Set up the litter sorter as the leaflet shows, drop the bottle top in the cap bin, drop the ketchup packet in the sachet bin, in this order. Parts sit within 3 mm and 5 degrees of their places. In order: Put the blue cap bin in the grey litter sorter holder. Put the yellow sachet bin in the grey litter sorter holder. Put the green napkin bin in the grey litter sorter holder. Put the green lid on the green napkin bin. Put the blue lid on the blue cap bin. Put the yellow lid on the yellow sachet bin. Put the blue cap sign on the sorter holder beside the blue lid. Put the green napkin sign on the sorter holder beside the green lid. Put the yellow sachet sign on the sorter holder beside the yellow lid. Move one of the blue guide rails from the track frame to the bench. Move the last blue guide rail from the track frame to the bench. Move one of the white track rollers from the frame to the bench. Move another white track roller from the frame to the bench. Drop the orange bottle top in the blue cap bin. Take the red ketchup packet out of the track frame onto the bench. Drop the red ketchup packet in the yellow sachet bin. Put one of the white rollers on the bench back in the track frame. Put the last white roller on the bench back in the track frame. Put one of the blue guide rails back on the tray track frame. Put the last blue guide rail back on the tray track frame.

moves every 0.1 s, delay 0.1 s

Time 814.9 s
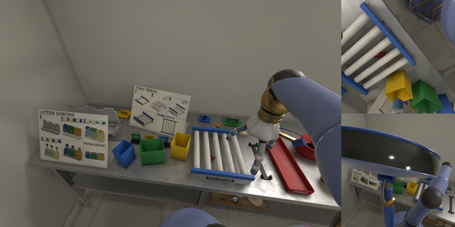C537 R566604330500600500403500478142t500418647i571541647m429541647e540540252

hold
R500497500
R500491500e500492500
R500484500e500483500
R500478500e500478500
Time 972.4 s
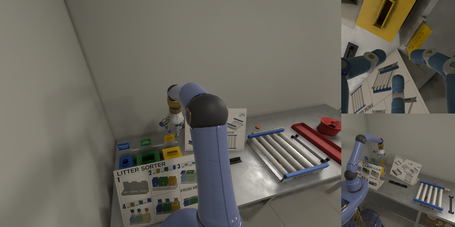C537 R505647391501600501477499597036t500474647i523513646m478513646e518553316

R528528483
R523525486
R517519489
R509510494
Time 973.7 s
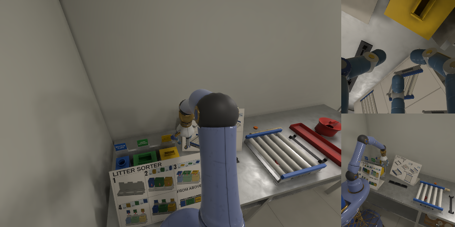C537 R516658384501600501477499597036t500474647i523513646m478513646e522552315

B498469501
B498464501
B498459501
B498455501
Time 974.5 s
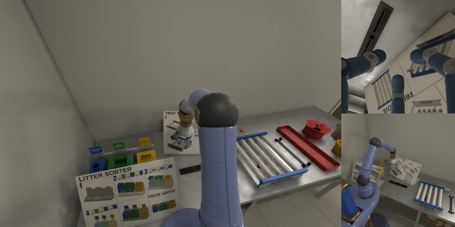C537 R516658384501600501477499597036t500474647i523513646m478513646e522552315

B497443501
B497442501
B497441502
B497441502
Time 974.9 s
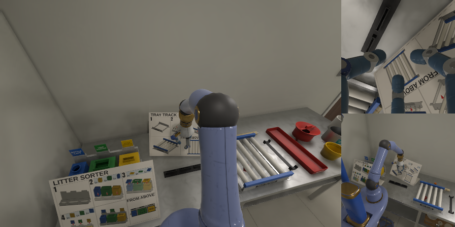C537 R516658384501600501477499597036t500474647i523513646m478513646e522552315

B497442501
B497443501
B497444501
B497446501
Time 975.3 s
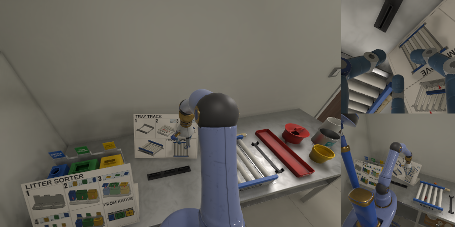C537 R516659384501600501477499597036t500474647i523513646m478513646e522552315

B498449501
B498453501
B498456501
B498459501
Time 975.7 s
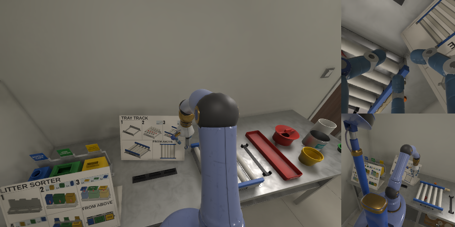C537 R516659384501600501477499597036t500474647i523513646m478513646e522552315

B498463501
B498468501
B498473501
B499478500
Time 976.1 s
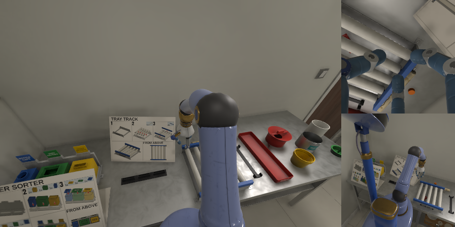C537 R516659384501600501477499597036t500474647i523513646m478513646e522552315

B499483500
B499489500
B500495500
hold
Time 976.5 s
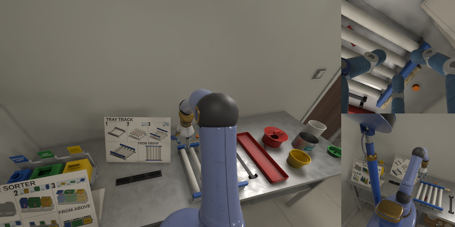C537 R516658384501600501477499597036t500474647i523513646m478513646e521552315

hold
hold
R502500501
R507503508
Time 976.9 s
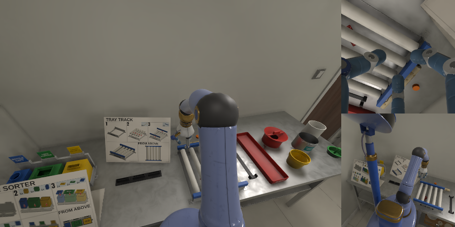C537 R516659384501600501477499597036t500474647i523513646m478513646e522552316

R514507516
R522510524
R527511529500501501500
R529514532
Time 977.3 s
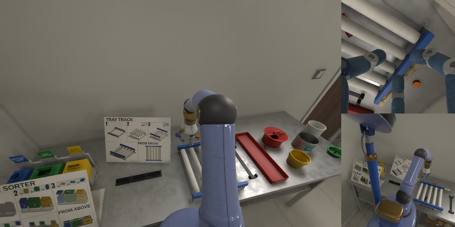C537 R525662394501600500477500597036t500474647i523513646m478513646e525559324

R529516534
R528520532
R525524528501501500500
R519527522
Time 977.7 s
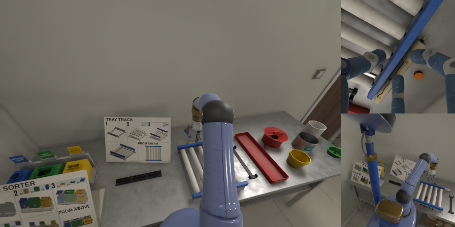C537 R537671407500600500478500598036t500474647i523513646m477513646e531572335

R513527515
R507523508501500500500
R503516503
R501509501
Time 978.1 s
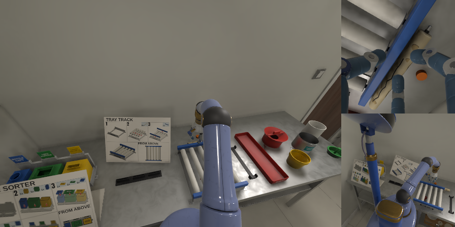C537 R541681412500600500479500598036t500474647i523513646m477513646e533580340

R500505500
hold
hold
hold
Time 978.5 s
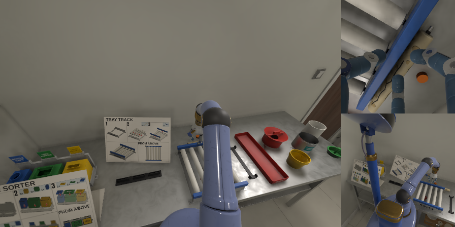C537 R541682412500600501479499598036t500474647i523513646m477513646e533580341

R499506500
R499513500499500500500
R500516500
R500514500
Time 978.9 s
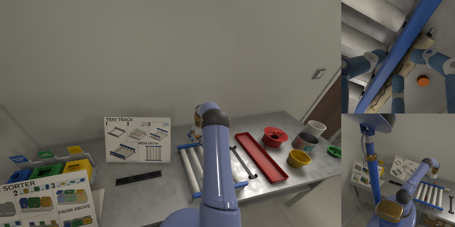C537 R540687412500600500479500598036t500474647i523513646m477513646e533583342

R500511500
R500509500t500503500i498499500m502499500
R500506501t500503499i496498499m504498499
R500503500t500511496i487492494m513492494
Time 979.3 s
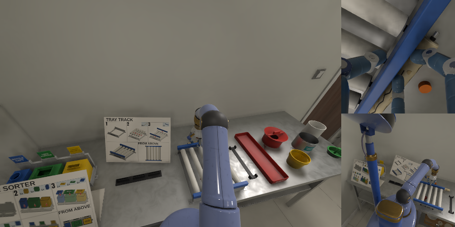C537 R540691412500600500479500598033t500476647i521513646m479512646e533586343

Rt500502500i499499500m502499500
Rt500507498i492495497m508495497
Rt500510496i490493495m511493495
Rt500518491i480487487m520487487
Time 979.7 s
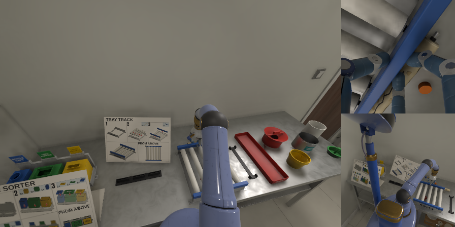C537 R540691412500600500479500598020t500480645i514510644m486510644e533586343

R500500500t500520489i479486485m521486485
Rt500523488i482485487m518485486
Rt500523488i488485491m513485490
R500498500m512484490
R499497500t500523487i489484490m511484490
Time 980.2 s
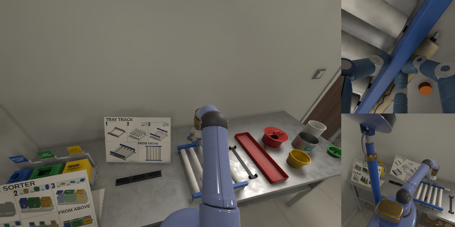C537 R540691412500600499479501598011t500481645i507509641m493509642e533586344

R500497500
R500496500t500524487i490483490m511483489
R500495500
R501493500i491483490m510482489
R500492500
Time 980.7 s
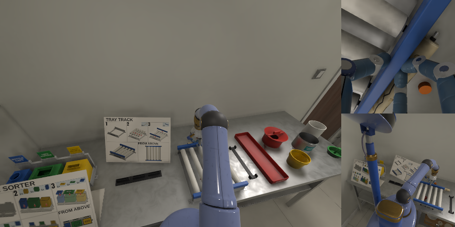C537 R540690412500600500479500598011t500481645i507508642m493508642e533585343

R500493500t500522488i484487487m516487486
R499490500
R499489499
R500493499
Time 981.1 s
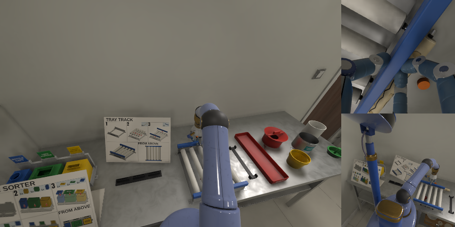C537 R540686412500600500479500598010t500481645i506508641m494508642e533583342

R500497500
hold
hold
R497494491
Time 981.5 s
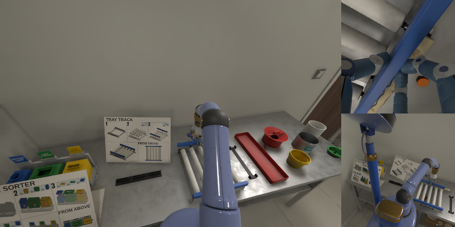C537 R540685412500600500479500598010t500481645i506508641m494508642e533583342

R494488481
R489486468i486486488m515486487
R484490459
R480493454
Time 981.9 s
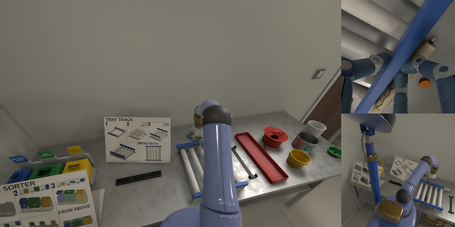C537 R537681402500600500479500598010t500481645i506508641m494508641e531570334

R477495453
R476497453
R475499453
R473500455
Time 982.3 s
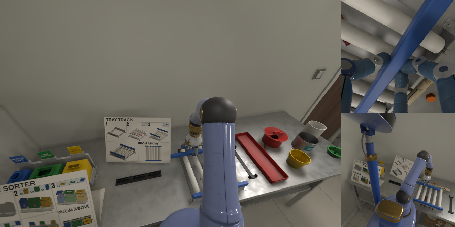C537 R527680382500600501479499598010t500481645i506508641m494508641e525558323

R471500457
R468500457
R465500458t500523488i487485488m514485488
R463501460
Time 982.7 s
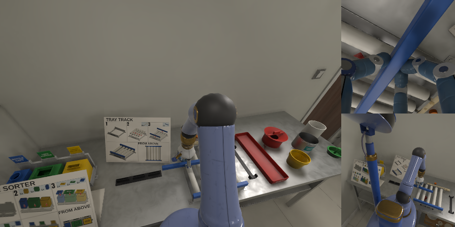C537 R513680363500600501479499598010t500481645i506508641m494508641e518551313

R461501463
R459502466500500501500
R458503468
R458504470
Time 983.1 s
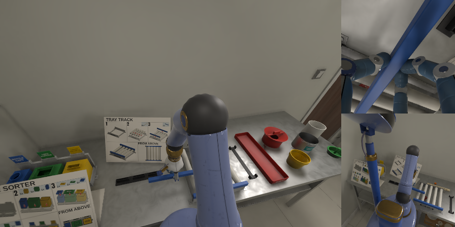C537 R493681345500600501479499598010t500481646i506508641m494508642e510548307

R457504473
R455506474
R455508475
R454511478
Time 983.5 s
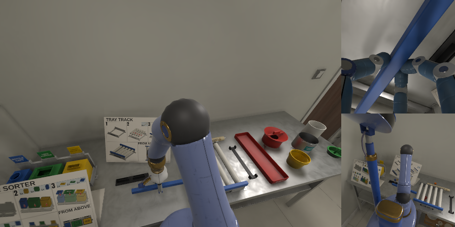C537 R476683335500600501479499598010t500481646i506508641m494508642e498550303

R454513481
R456515483
R460518485
R468522489t500523487i488484488m513484488
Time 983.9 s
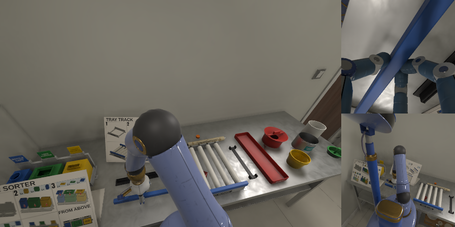C537 R457690327500600500479500598010t500481646i506508641m494508642e484556301

R476525493
R485523497
R493518499t500522488i485487487m515487487
R498512499
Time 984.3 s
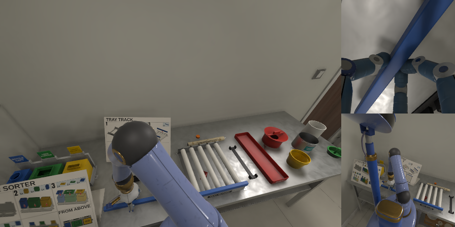C537 R448700324500600500479500598010t500481645i506508641m495508642e475564303

R500508500
R501505501
R501503501
R500502501
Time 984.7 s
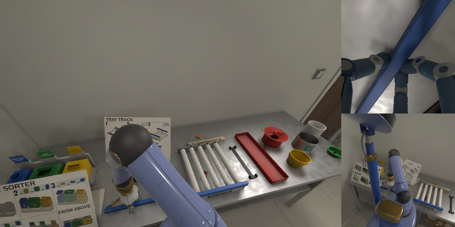C537 R447704324500600500479500598010t500481645i506508641m495508641e474566305

hold
Rt500522488
hold
hold
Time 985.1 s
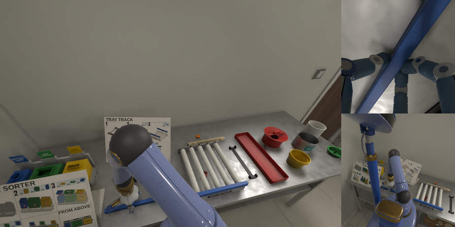C537 R447704324499600500479500598010t500481645i506508641m495508641e473567305

Rt500512495i492493494m508493494
Rt500499500i499500500m501500500
Ri501500500m499500500
Rt500499500i501501500m499501500
Rt500499500i502501500m498501500
Rt500498500i502501500m498501500
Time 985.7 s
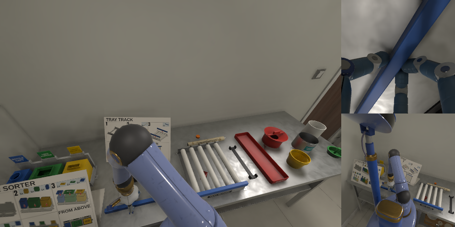C537 R447704325499600500479499598015t500478646i508510642m493510642e474567305

Rt500496500i503501500m497501500
Ri503501500m497501500
Rt500500499
Rt500501500i505501502m495501502
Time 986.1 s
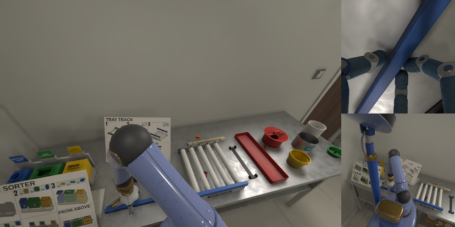C537 R447704325499600500479499598021t500475646i510511642m490511642e473567305

R500499500t500500501i508501503m492501503
R500496500t500499501i509501504m491501504
R500490500i507501503m492501503
R501483500t500499500i505501502
